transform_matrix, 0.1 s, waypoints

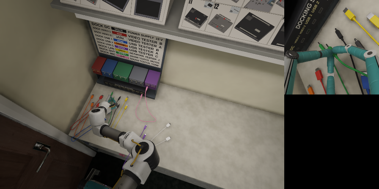R 704 49 56, 69 12 -71, -70 -12 -70, 1, tips 0 -3 198, 9 3 199, -8 2 199. Base. Camera 300 -313 1097, 44 15 -88, 34 -94 1
matrix: 0.167 -0.703 0.692 0.704 -0.986 -0.120 0.116 0.049 0.001 -0.701 -0.713 0.056; gripper: 0.001; thumb: 0.000 -0.003 0.198; index: 0.009 0.003 0.199; middle: -0.008 0.002 0.199
base: 0.000 0.000 0.000

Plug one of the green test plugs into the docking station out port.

matrix: 0.167 -0.705 0.690 0.704 -0.986 -0.118 0.118 0.007 -0.002 -0.700 -0.714 0.080; gripper: 0.000; thumb: 0.000 0.003 0.196; index: -0.007 -0.002 0.193; middle: 0.009 -0.003 0.192
